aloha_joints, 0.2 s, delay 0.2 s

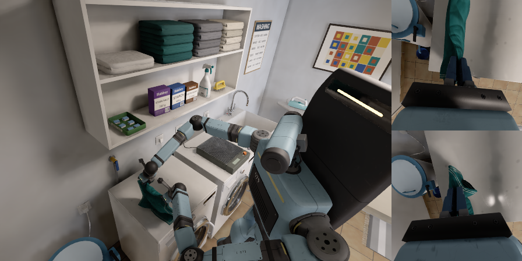R joints 83 40 -108 85 61 -69 -79, 702 -337 215, 30 -27 -91, -71 -71 -3, 5. L joints 73 -2 -100 81 45 -56 -128, 565 -205 217, 42 -37 -83, -71 -71 -4, 7. Torso joints 507. Camera 528 571 1203, -11 -83 -55, -99 8 8
[1.266, -0.040, -1.744, 1.415, 0.792, -0.985, -2.232, 0.07, 1.450, 0.706, -1.879, 1.485, 1.056, -1.198, -1.373, 0.05, 0.507]

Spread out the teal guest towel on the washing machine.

[1.382, 0.055, -1.652, 1.491, 0.968, -1.023, -2.334, 0.06, 1.571, 0.636, -1.845, 1.441, 1.178, -1.328, -1.446, 0.01, 0.505]
